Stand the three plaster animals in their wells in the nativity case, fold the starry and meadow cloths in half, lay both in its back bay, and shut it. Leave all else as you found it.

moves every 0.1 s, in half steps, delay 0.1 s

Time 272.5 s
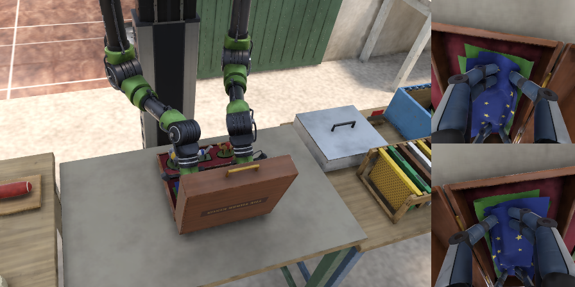C546 R500740423502600500472500596019t500481645i512517646m488517647e438680506 L542740437500600499535499406020t500519645i512482646m488482647e535681540

R501500494498500500500t500495500i500504500m500504500 L501498494498500500500t500506500i500495500m500495500
R501500494i500504500m500504500 L501498494t500507500i500494500m500493500
R501498492496500499500t500497500i500505500m500504500 L503498492496500499500t500507500i500493500m500492500
R501498492t500497500i500506500m500505500 L503498492t500504500m500492500
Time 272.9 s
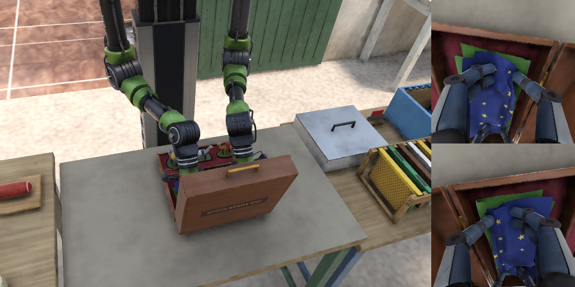C546 R500740422502600499472501596028t500476645i512521646m488522647e439680506 L542740436501600499534498406031t500526645i512477646m488477647e535681539

R501498494t500498500i500505500 L503498492t500501500i500497500m500493500
R501498496i500504500m500503499 L501498494
Rm500501500 Lm500498500
Rm500499500 Lt500495499i500504499m500505499
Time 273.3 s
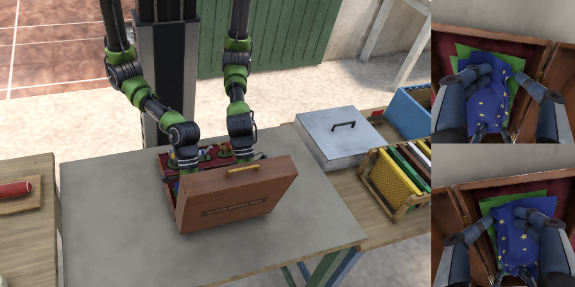C546 R500740420503600498472503596036t500474646i512527646m488526647e439680505 L542740434501600497534497406041t500529645i512472646m488469646e535680538

Lt500499500i500500501m500503500
Ri500500501 Lt500497500i500502500
Ri500499501 Lt500493498i500505499m500505499
R500500502i500498500 Lt500492498i500506499
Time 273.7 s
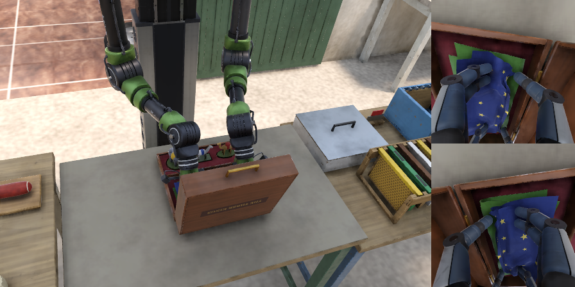C546 R500740420503600498472503596036t500474646i512528646m488526647e439680505 L542740434501600497534497406037t500527645i512473646m488472646e535680538

Lt500494499
Ri500498500 Lt500499500m500502500
Lt500501501
Li500500501m500500501
Ri500499500 Lt500502501m500499501
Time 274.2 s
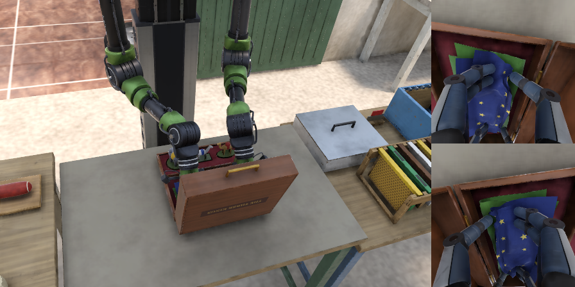C546 R500740420503600498472503596035t500473646i512526647m488525647e439680505 L542740434501600497534497406026t500521644i512479646m488476646e535680538

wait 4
R500496502 L500496502i500499500
R500490502i500499499 L500490502
R499484504 L500484502t500501501
R499478506 L500478502
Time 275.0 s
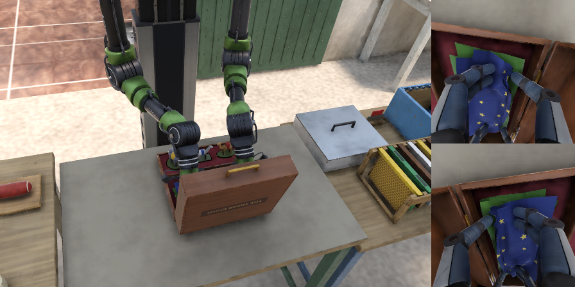C546 R500739420503600498472503596035t500473646i512525646m488525647e439680505 L542739434501600497534497406028t500522645i512478646m488475646e535680538

R499470506i500501500 L499470504t500507500i500494500m500497500
R499462506 L499464504t500506500
R499456508498500500500 L499456506
R499452508498502500500 L501452508498500500500i500498500
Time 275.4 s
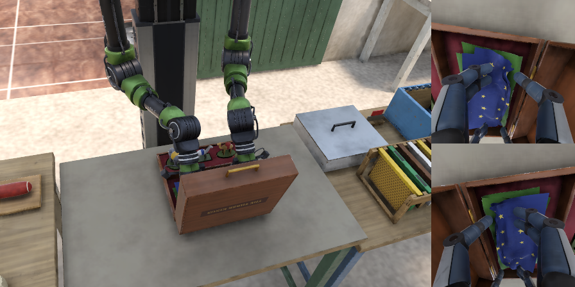C546 R500734421503600498472503596035t500473646i512525646m488525647e439680506 L542734434501600497534497406037t500528645i512474646m488473646e535680539

R498448512496504499500 L502448514
R498444514 L504444517
R500446516496504499500 L505444519498500500500
R500448516 L507448519
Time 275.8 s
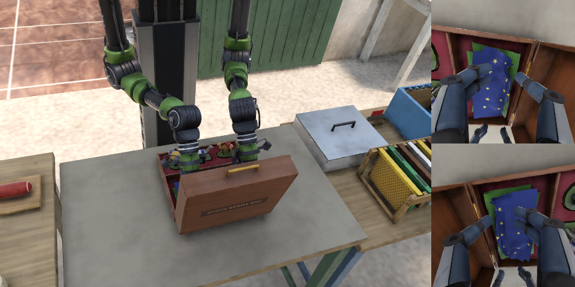C546 R500725423503600496474505596035t500473646i512525646m488525647e438681507 L543725436501600496534496406039t500528645i512473646m488472646e535681540

R498458514498502498500 L507458519
R498466512 L506466517
R499480508 L502478512
R499490506500502500500
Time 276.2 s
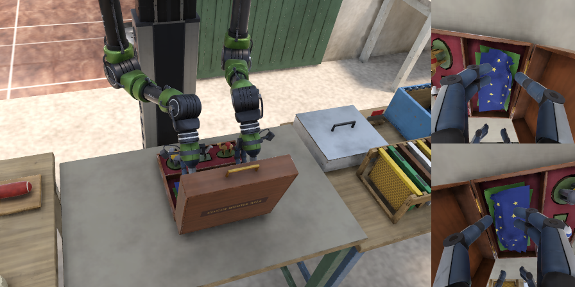C546 R500718425504600495475506597035t500473646i512525646m488525647e437681508 L544718439501600495534495406039t500528645i512473646m488472646e535681542

hold
hold
hold
R502486502498498500500t500499500m500501500 L501494504
R503470505496498499500t500498500i500502501m500502500 L504486511500496500500t500501500i500499500m500499500
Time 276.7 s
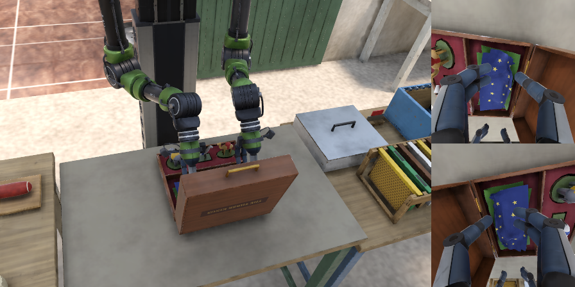C546 R500717425504600495476506597035t500473646i512525646m488525647e437681508 L544717439501600496534495406039t500528645i512473646m488472646e535681543

R507448505494498499500 L509478518500494500500
R509434507492498499500t500497500i500503500m500503500 L513474522500492500500t500502500i500498500m500498500
R513418506490498499500 L520470527500492500500
R515410508490496500500t500497500i500503500m500503500 L525466532500490500500t500502500i500498500m500498500
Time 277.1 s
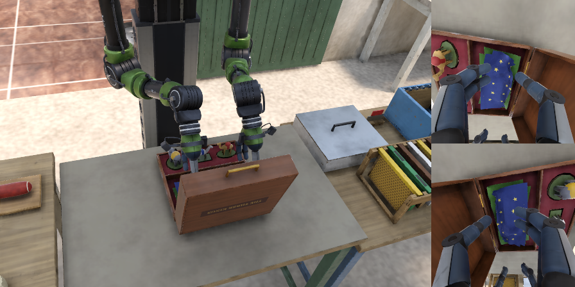C546 R501710425505600491475509596039t500471646i512527647m488527647e438681508 L546714441501600496537495407040t500529645i512472646m488472646e535681544

R515406508490496500500i500503500 L531464537500490500500
R515408508490496499500 L534466540500488500500
R519406505488498498500 L540468542500486500500
R526404500486498498500 L543470547500484500500
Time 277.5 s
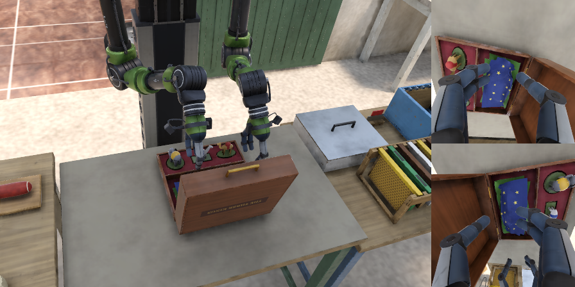C546 R504694426505599485473516595044t500469646i512530647m488530647e441680506 L551708447501600495543495410044t500531645i512470646m488470646e536681547

R533400493484496496500 L547472548500484500500
R538398488484496496500 L551474552500482500500
R539402482484496496500 L552476554500482500500
R540408476484496496500 L554478559500482500500
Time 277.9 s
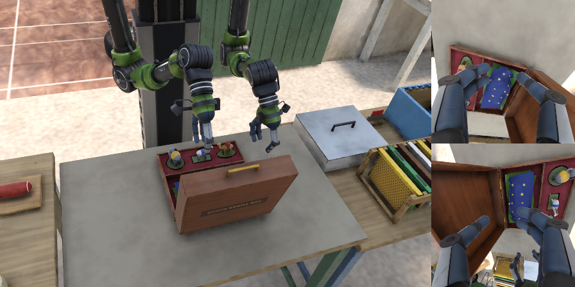C546 R509677425508597477471524593045t500469646i512531647m488530647e447678501 L559704455501600495551495414044t500531645i512470646m488470646e535681552

R541418470486498496500 L552484560500482500500
R542426466488498496500 L550488560500484500500
R544432460488500496500 L547492562500484500500
R545438454488500496500 L545494563500484500500
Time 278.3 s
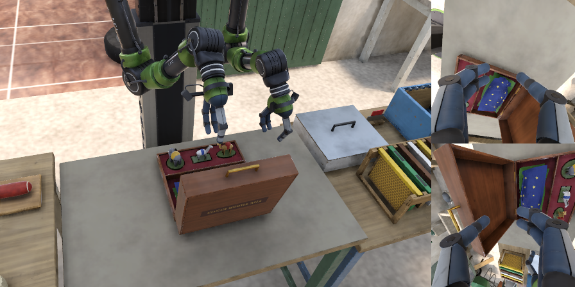C546 R517663420510595469471533590045t500469646i512531647m488530647e457675493 L568701465501600495560495420044t500531645i512470646m488470646e533681557

R544452448488500496500 L541494561500482500500
R540466447490500497500 L538494556502484500500
R536484449492500497500 L533494549502486500500
R530496452 L528496543500488500500
